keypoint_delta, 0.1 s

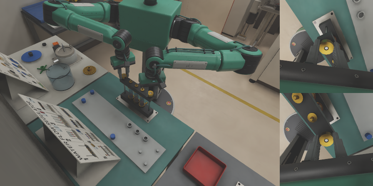R -70 643 684, 0 100 0, -90 0 -44, 27. L 64 647 565, 0 100 0, -98 0 -19, 27. Camera 826, 2 75 66, 100 -2 0

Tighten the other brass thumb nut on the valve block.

R500501500476500484522500515 L500500500526500509473500490
